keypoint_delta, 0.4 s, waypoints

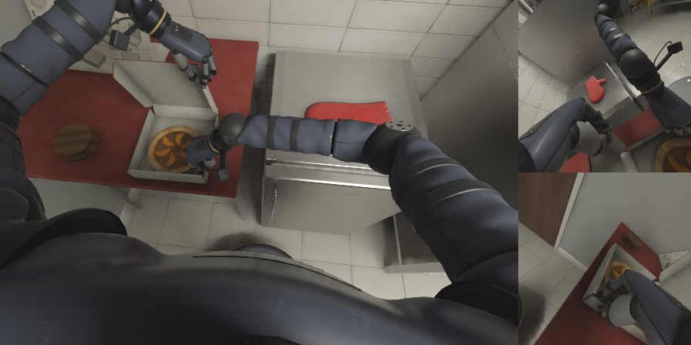R -159 626 292, 0 100 0, -100 -1 8, 0, tips 16 40 124, 24 52 125, 4 52 125, -12 52 121, -28 51 110. L -146 438 445, 0 100 0, -100 0 9, 0, tips 15 -40 123, 20 -52 126, 3 -52 124, -12 -51 121, -27 -49 110. Base. Head 11 66. Camera 1523, 0 91 41, 100 0 0

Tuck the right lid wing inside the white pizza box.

R500500500504501500495501501t503532484i496486493m500490495r500497499l501498499 L499499500514501497514499507t503472486i499521490m501508496r500502499l499499500 B500500500
